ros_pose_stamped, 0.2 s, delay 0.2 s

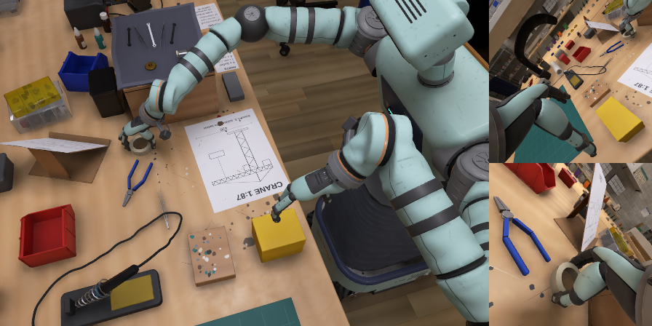R 783 -217 762, 0 0 -100, 97 -26 0, 52, tips 13 8 105, 18 73 106, 3 73 105. L 489 189 989, 0 0 -100, -100 0 0, 81, tips 13 10 103, 18 -89 104, 3 -90 105. Camera 669 472 1602, -14 -55 -83, -96 27 -1
right_pose: {position: {x: 0.7833, y: -0.2168, z: 0.7621}, orientation: {x: 0.792, y: 0.610, z: 0.002, w: 0.000}}
right_gripper: {position: 0.0523}
right_thumb: {thumb_x: 0.0128, thumb_y: 0.0078, thumb_z: 0.1046}
right_index: {index_x: 0.0180, index_y: 0.0727, index_z: 0.1057}
right_middle: {middle_x: 0.0033, middle_y: 0.0727, middle_z: 0.1051}
left_pose: {position: {x: 0.4886, y: 0.1886, z: 0.9892}, orientation: {x: 0.707, y: -0.707, z: -0.001, w: 0.001}}
left_gripper: {position: 0.0806}
left_thumb: {thumb_x: 0.0127, thumb_y: 0.0103, thumb_z: 0.1033}
left_index: {index_x: 0.0178, index_y: -0.0891, index_z: 0.1043}
left_middle: {middle_x: 0.0035, middle_y: -0.0896, middle_z: 0.1052}

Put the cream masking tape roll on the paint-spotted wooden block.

right_pose: {position: {x: 0.7812, y: -0.2116, z: 0.7899}, orientation: {x: 0.776, y: 0.631, z: 0.001, w: -0.001}}
right_gripper: {position: 0.0370}
right_thumb: {thumb_x: 0.0137, thumb_y: 0.0245, thumb_z: 0.1025}
right_index: {index_x: 0.0172, index_y: 0.0598, index_z: 0.1046}
right_middle: {middle_x: 0.0035, middle_y: 0.0678, middle_z: 0.1041}
left_pose: {position: {x: 0.4889, y: 0.1884, z: 0.9890}, orientation: {x: 0.707, y: -0.707, z: 0.000, w: 0.000}}
